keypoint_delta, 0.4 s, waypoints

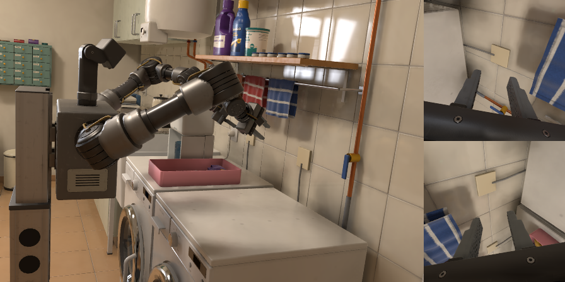R 213 228 1529, 63 52 58, -38 86 -35, 39. L 146 229 1709, 85 52 8, 51 -86 4, 41. Base. Camera 1375, 2 18 98, 100 -8 0

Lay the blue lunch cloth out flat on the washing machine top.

R520547520500385512539402547 L517547518504385517558402522 B500500500
